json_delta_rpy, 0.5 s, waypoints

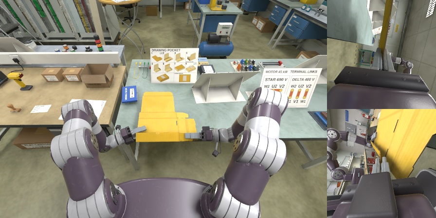R 371 -126 187, 13 96 -25, 45 -28 -85, 6. L 428 110 161, 43 -90 -1, 1 -1 100, 7. Base. Head 0 50. Camera 20 0 828, 64 0 -77, 0 -100 0

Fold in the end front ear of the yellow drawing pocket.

{"right": {"position": {"x": 5.0, "y": 0.9, "z": -6.0}, "rotation": {"roll": -0.7, "pitch": 12.7, "yaw": 0.0}, "grip": 0.00}, "left": {"position": {"x": -0.1, "y": -1.1, "z": 1.2}, "rotation": {"roll": -0.4, "pitch": -0.4, "yaw": -0.6}, "grip": 0.00}, "base": {"forward": 0.0, "left": 0.1, "turn_left": 0.0}, "head": {"pan": 0.1, "tilt": 0.0}}
